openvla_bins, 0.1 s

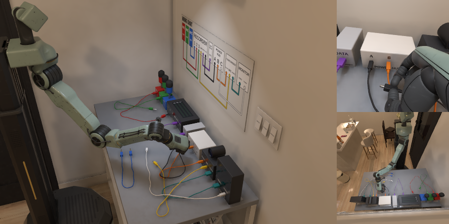R 53 199 1678, -5 54 84, 100 3 5, 0, tips 21 42 128, 25 68 131, 8 54 76, -13 51 67. Base. Camera 1894, -1 -85 -52

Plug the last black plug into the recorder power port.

125 123 132 129 137 136 0 128 128 128 128 128 128 128 128 128 128 128 128 128 128 128
